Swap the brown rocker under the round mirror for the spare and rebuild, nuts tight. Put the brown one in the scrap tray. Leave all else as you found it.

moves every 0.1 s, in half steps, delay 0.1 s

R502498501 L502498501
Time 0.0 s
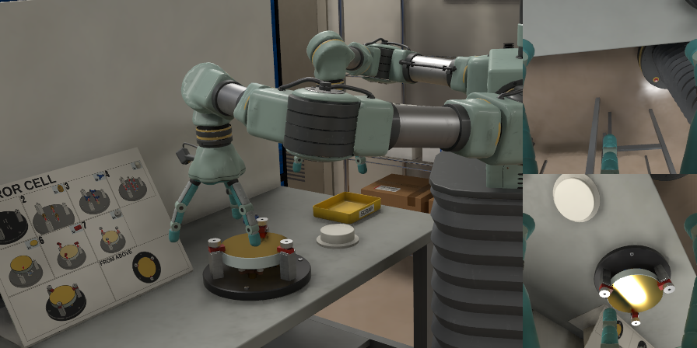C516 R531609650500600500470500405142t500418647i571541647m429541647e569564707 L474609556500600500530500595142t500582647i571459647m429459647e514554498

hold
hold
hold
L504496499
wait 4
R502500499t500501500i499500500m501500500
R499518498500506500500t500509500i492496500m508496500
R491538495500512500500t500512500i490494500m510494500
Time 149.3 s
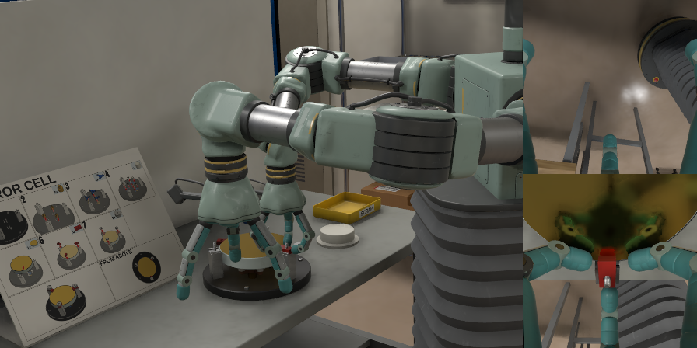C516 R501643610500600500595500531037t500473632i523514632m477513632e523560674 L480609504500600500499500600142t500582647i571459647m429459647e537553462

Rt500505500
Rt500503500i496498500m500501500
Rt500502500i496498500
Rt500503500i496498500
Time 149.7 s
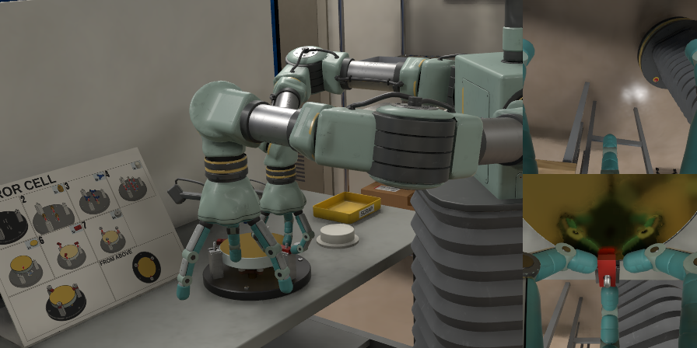C516 R501643610500600500595500531028t500479632i519511632m479512633e523560673 L480609504500600500499500600142t500582647i571459647m429459647e537553462

Rt500503500i496498500
Rt500503500i496498500
Rt500498500i496497500
Rt500498500i496497500
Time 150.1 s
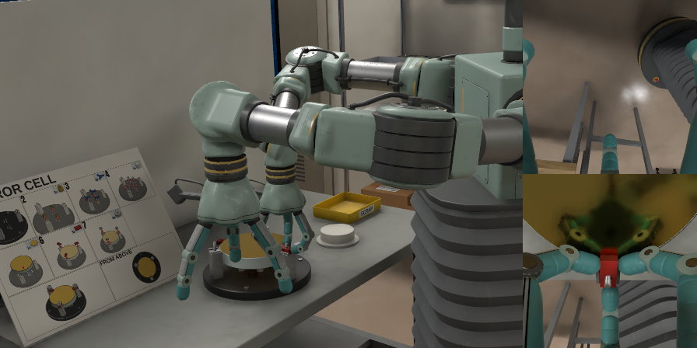C516 R501643610500600500595500531024t500482633i514508633m478513632e522560673 L480609504500600500499500600142t500582647i571459647m429459647e537553462

Rt500500499i499499499m501499499
Rt500504499i498499498m503498499
hold
R502496501t500503499m503498499
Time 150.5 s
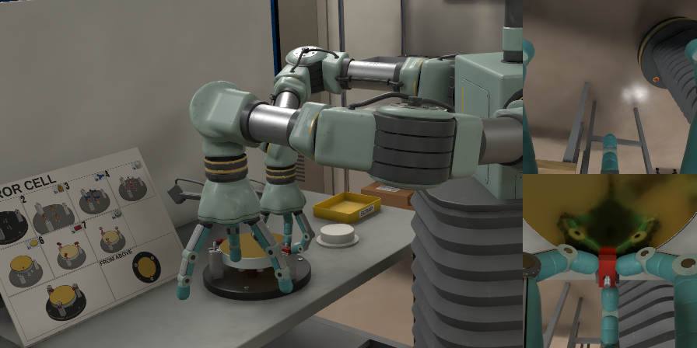C516 R501643610500600500595500531023t500481632i513508633m479513632e523560673 L480609504500600500499500600142t500582647i571459647m429459647e537553462

R501492502m502498499
R503484503i498498498
R503478503
R503472503
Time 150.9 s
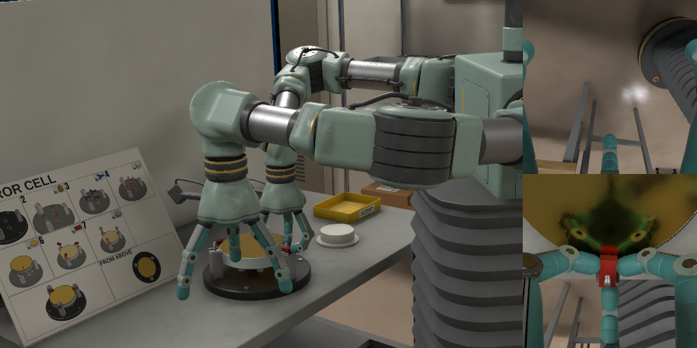C516 R501642610500600500595500531022t500481633i513508632m479512632e523559674 L480609504500600500499500600142t500582647i571459647m429459647e537553462

R501470502
R505464506500504500500
R509454511500512500500
R526456533500522500500
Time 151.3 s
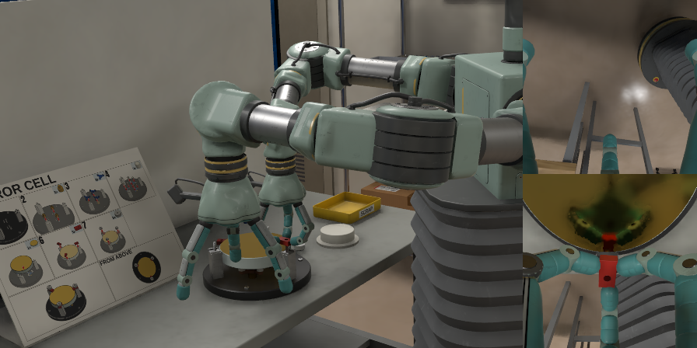C516 R501637610500600500595500530022t500481633i513508632m479512632e524556675 L480609504500600500499500600142t500582647i571459647m429459647e537553462

R550472565500532500500
R570502596500538500500i499497498e561506591
R581532614500544500500e575524606
R583556614500548500500e579540600
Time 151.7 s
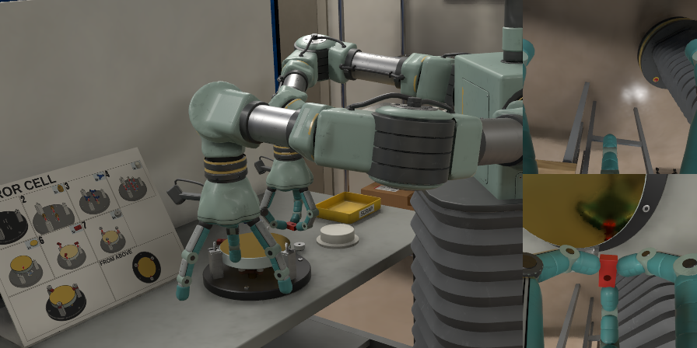C516 R509634621500600500599500513022t500481633i513508632m479512632e533556688 L480609504500600500499500600142t500582647i571459647m429459647e537553462

R579572607501548498500
R567578593501548498500
R551578573501546498500
R537572552500540500500
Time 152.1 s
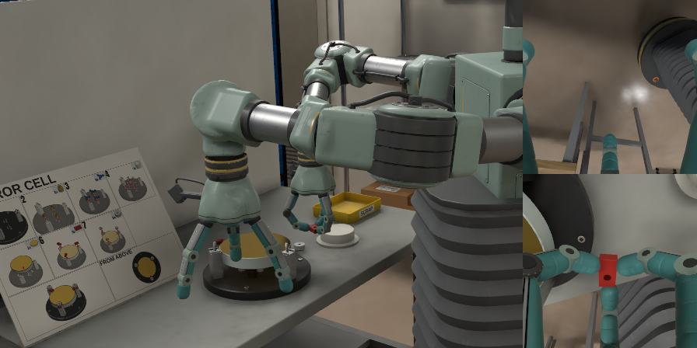C516 R521645638500600500599500486022t500481633i513508632m479512632e545565701 L480609505500600500499500600142t500582647i571459647m429459647e536553462

R523562534500534500500
R513546519500526500500
R508528509
hold
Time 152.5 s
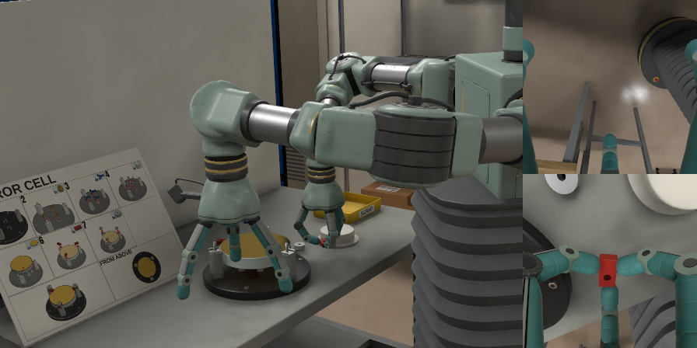C516 R524655643500600499595499468022t500481633i513508632m479512632e549571704 L480609505500600500499500600142t500582647i571459647m429459647e536553462

hold
hold
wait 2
R501508498
R501520498
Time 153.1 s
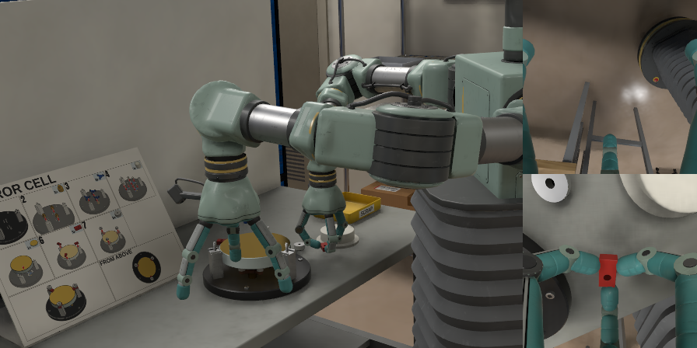C516 R525657644500600499594500466022t500481633i513508632m479512632e549571705 L480609505500600500499500600142t500582647i571459647m429459647e536553462

R501528498
R502528501t500502499i499498500m501500500
R502518501t500501500i500499500
R502510501t500499500i501500500m499500500
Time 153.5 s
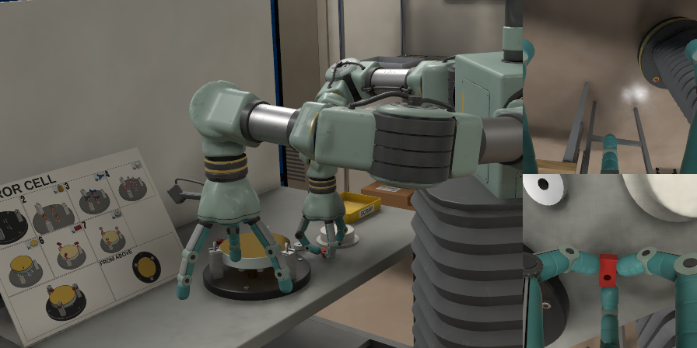C516 R524661644500600499594499466022t500481633i514508632m480512632e548574704 L480609505500600500499500600142t500582647i571459647m429459647e536553462

Rt500497500i502501500m498501500
Rt500496500i503502500m496502500
R502498499t500495500i504503500m496502500
Rt500495500i507504500
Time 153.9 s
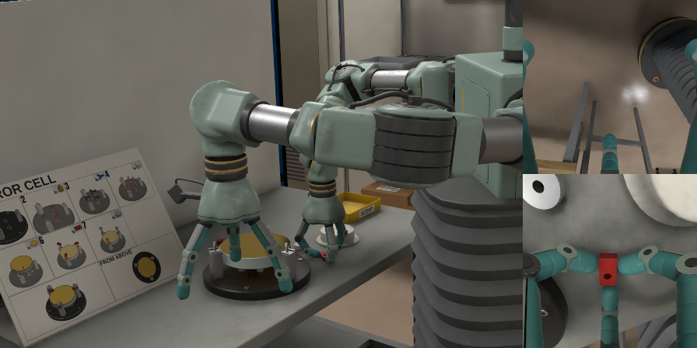C516 R524662644500600499594500466028t500478633i516509633m477513632e548574704 L480609505500600500499500600142t500582647i571459647m429459647e536553462

Rt500497500m501500500
Rm502499500
Ri502501500
hold
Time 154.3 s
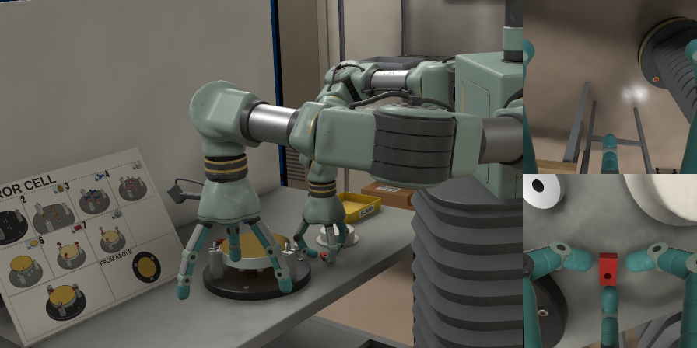C516 R524662644500600499594500466035t500474633i522513633m477513632e548574704 L480609505500600500499500600142t500582647i571459647m429459647e536553462

hold
R502478501500504500500
R498454499500510500500
R484420491500516500500e492456498
R464398479500520500500e481444486
